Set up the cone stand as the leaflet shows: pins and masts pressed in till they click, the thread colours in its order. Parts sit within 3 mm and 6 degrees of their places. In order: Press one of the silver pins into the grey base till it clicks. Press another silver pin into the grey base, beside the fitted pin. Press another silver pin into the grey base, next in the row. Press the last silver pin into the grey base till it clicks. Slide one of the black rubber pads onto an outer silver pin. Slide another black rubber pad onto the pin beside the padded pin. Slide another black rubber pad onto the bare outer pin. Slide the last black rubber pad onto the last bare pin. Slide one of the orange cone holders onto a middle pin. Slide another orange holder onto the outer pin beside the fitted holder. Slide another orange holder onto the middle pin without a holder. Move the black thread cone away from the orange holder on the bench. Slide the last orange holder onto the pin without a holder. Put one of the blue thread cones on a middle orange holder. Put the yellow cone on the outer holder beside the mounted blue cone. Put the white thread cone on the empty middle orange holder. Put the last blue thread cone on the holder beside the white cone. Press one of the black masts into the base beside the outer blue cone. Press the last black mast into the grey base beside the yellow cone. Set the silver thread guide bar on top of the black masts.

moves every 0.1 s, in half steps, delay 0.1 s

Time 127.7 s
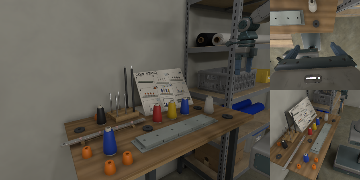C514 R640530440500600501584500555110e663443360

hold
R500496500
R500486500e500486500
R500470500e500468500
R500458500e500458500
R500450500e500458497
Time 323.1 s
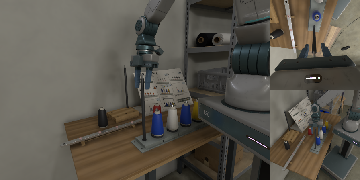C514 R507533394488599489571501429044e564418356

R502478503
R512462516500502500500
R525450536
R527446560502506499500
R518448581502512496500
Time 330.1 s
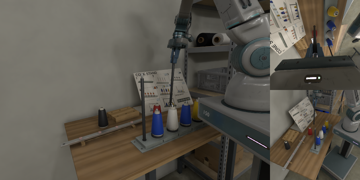C514 R558514461477597489545500411013e564419390

R611514472501498494500
R612516469504496495500e544486492
R609520468504496495500e541488492
R599522468502496493500
R590520470502496493500
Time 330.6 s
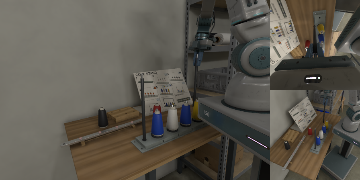C514 R587519453481598490548500412013e578415387

R568516477
R544512485502498496500
R521506494
hold
hold
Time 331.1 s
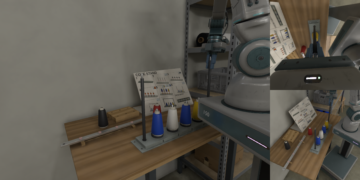C514 R600523448485598491550500413013e584413387

hold
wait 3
R496506498
R492512496
R489518496
R491520494
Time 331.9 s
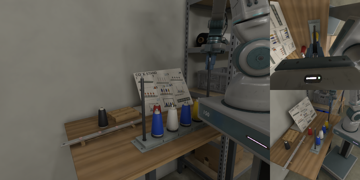C514 R599525448485598492549500413013e583414387

R493518498
R497514500
R500510500
R500510500
R499512498
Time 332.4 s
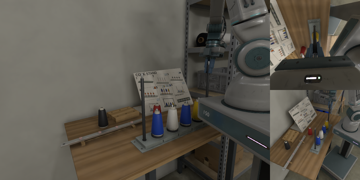C514 R598529447485598491549500413013e579415390

R499512498
R500508500
hold
hold
hold
R500506500
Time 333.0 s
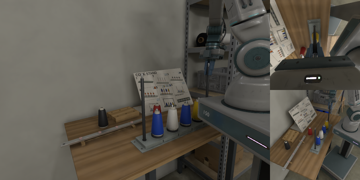C514 R598531447485598492549500413013e578416392

R503512500
R503512500
R503512500498500501500
R500510500
R500506500
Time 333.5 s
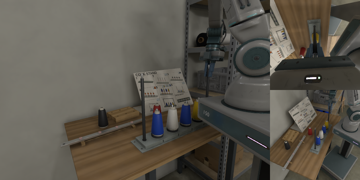C514 R598534447484598491549500413013e576417395

hold
hold
R499510498
R499512498
R499514498
hold
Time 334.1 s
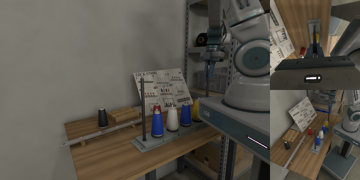C514 R598534447484598491549500413013e576417396

hold
R500504500
R500496500
R500494500
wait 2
R502494499500500500531
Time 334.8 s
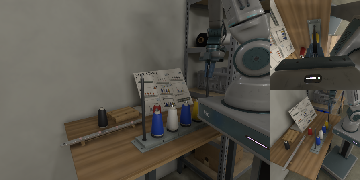C514 R598534447484598491549500413013e577417395

hold
hold
hold
R500494503
R502478503
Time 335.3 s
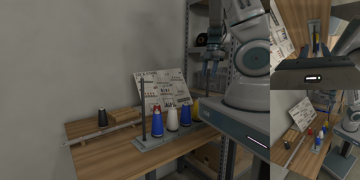C514 R599533447484598492549501413044e577416395

R498472497
R483480488
R460496480
R434510475499498498500
R411520472
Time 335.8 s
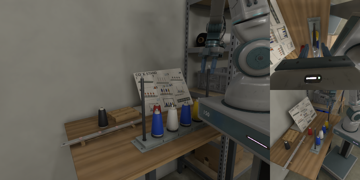C514 R595529445484598491549501413044e582414387

R400528470
R397532470
R397534472498498501500
R397536472498498501508e430518497
R396538475e426522495
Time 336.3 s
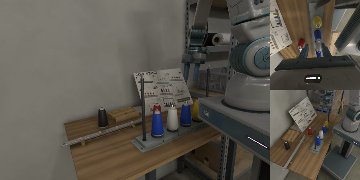C514 R569536438485598490551499414044e575415383

R395540476500500500500e429524496
R396540478e431528494
R396540478498498501500
R396542481
R395542484
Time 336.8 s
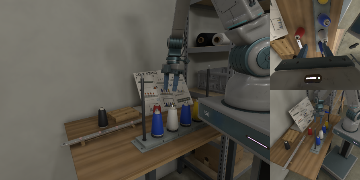C514 R541547431486598489552498414052e555422381

R395544484
R395546484
R395546486501498502500
R397548490
R397550490
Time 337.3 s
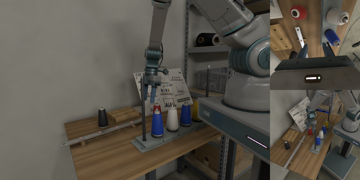C514 R513558427486598489552498415052e537434379

R399552488
R398552487501500502500e442564486
R399552488e444568485
R397552490502500503500e449570488
R403552490
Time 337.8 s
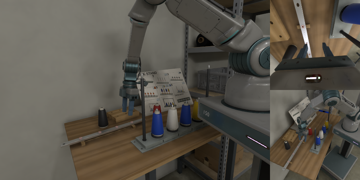C514 R485572423486598490553499415052e521450375

R408548491501498502500
R425538494
R448528497
R470516500
R487506502
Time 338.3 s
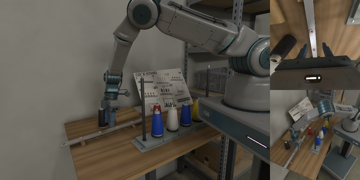C514 R464583421485598490553500415052e511466374

hold
hold
hold
hold
R506512505
R512524509500502500500
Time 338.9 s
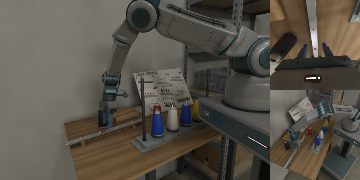C514 R462584421485598491553500415052e511468374

R506534505
R497536500
R495532496
R498524497
R499512498
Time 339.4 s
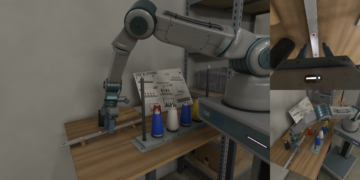C514 R463593421485598491553500415052e509473377

R500504500
hold
R500500500500500500460
R500500500500500500460
R500500500500500500463
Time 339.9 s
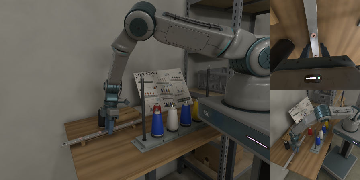C514 R463594421485598491553500415024e508474377

hold
R500498500
R500490500
R500478500
R500464500
R500456500
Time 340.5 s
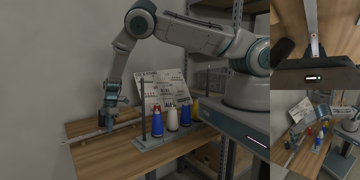C514 R463591421485598491553500415023e509473376

R500462500
R500472500
R500484500
hold
hold
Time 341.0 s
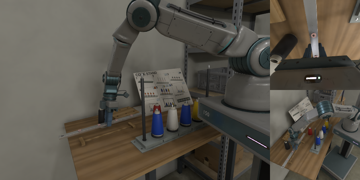C514 R463583421485598491553500415023e511467375

hold
R507486502
R515468504500498500500e510478490
R528442504
R542422503498498501500
R552408503500496503500
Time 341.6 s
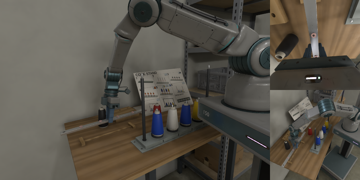C514 R466577422485598491553500415023e513462373

R560406503498496501500
R564408502498498501500
R568410501
R573410500
R574412499498500501500
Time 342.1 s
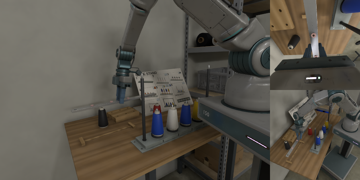C514 R482553423483598490555501417023e529440371

R576416501
R580418503
R582422503e588446491
R587426502e594450495
R590432503499502498500
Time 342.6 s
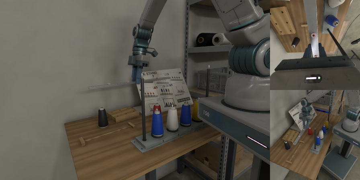C514 R503531423482598489555501417023e551423369

R592438503
R590450503500502500500
R582462503500502500500
R580474503500502497500e658486567
R583480500e660502567
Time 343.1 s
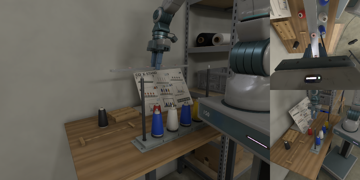C514 R526517423482598489554501416023e585412374

R589484498502504496500e647514542
R591494492502506496500
R579502488502506496500
R556506491
R532506493502502499500
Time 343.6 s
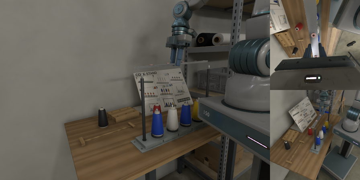C514 R549514422484598491551500414023e621415383

R512504496
hold
hold
hold
hold
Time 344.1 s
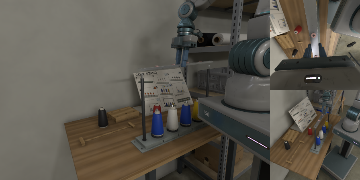C514 R553516421485598492550500413023e625416382

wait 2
R501502502500502500500
R500506503
R500506503
R500506503
R501508502
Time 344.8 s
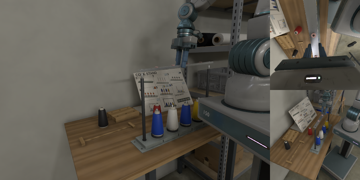C514 R553517422485598492549500413023e624415382

R500510500
R500512500
R500512500
hold
R501502502
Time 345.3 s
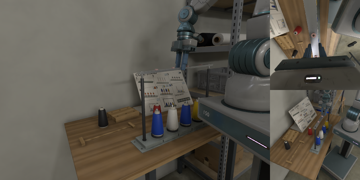C514 R553520422484598491549500413023e622415383

hold
hold
hold
R501508502
R501516502e488498507
R503516500
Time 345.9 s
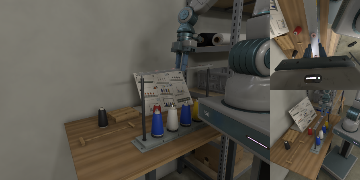C514 R553521422484598492549501413023e620414383

R503512500
hold
hold
hold
R501500502499500498514
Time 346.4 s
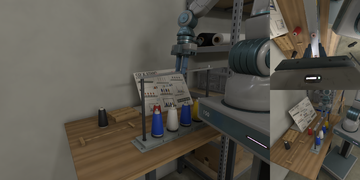C514 R553524422484598492549500413023e619414384

R501500502499500498512
hold
hold
R501492502
R504478502
